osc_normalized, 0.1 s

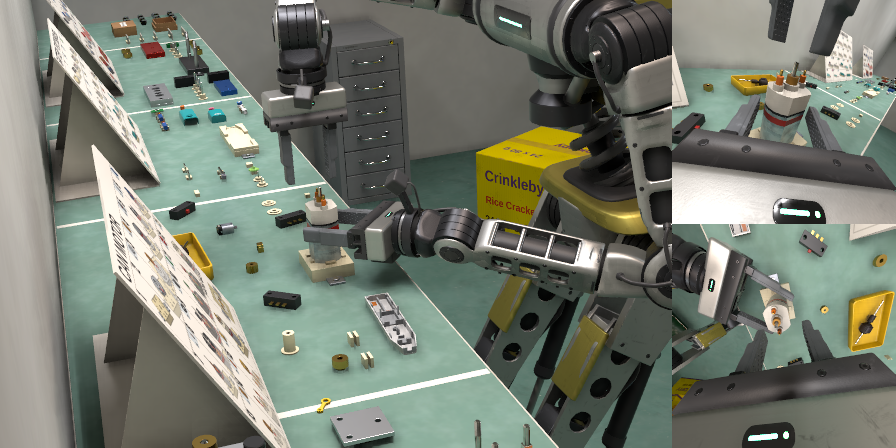R 422 -15 153, 0 0 -100, 100 -1 0, 50. L 410 -12 70, 73 -68 -3, -68 -73 0, 64. Base. Camera 761 1381 642, -24 -90 -37, -96 28 -8

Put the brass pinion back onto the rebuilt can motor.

[0.102, -0.042, -0.001, 0.000, 0.000, 0.000, 0.19, 0.000, 0.000, 0.000, 0.000, 0.000, 0.000, -0.17, 0.000, 0.000, 0.000]
